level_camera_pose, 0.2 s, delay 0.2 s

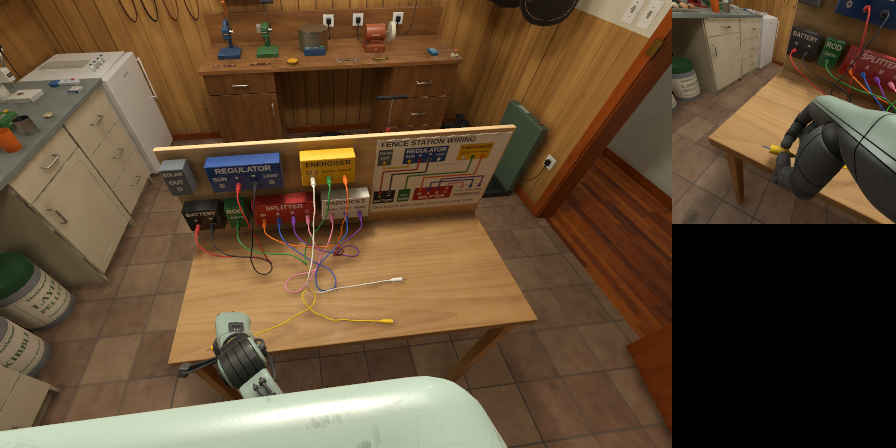R -295 786 281, -36 93 -7, -18 0 98, 0, tips 23 42 128, 25 67 131, 8 54 78, -14 51 70. Base. Head 83 48. Camera 847, 0 74 67, 100 0 0
R426697320464593493482500598000t500500500i500500500m500500500r500500500 B500500500 E500500

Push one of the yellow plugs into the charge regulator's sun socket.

Rt501504498i501496498 B474500500
